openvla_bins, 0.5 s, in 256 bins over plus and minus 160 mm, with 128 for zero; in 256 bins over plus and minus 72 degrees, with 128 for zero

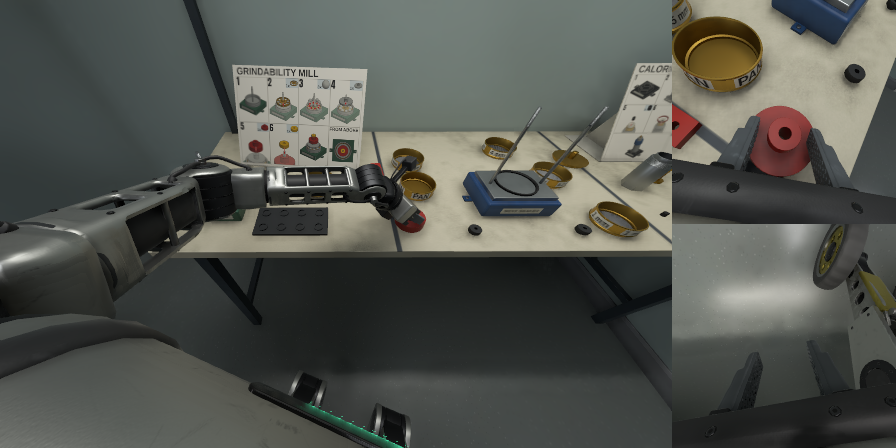R 327 613 509, -4 48 88, -98 14 -12, 50. L 202 -32 596, 65 23 72, 42 68 -60, 53. Base. Camera 1273, 0 -65 -76

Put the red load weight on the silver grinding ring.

128 128 128 128 128 128 116 128 128 129 128 128 128 54 128 128 128
